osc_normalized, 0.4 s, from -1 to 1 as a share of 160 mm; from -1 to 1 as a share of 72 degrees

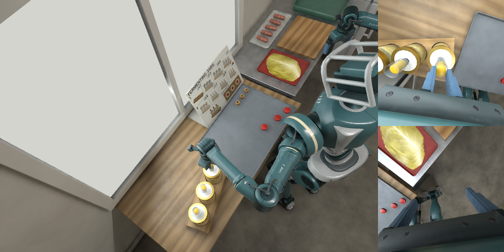R 379 -335 285, 0 0 -100, -17 -99 0, 110. L 204 574 230, 0 0 -100, 43 -90 0, 22. Base. Camera -214 710 1400, 49 -11 -87, -49 -86 -16

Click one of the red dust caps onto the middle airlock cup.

[0.000, 0.000, 0.000, 0.000, 0.000, 0.000, -1.00, 0.000, 0.000, 0.005, 0.000, 0.000, 0.000, 0.40, 0.000, 0.000, 0.000]
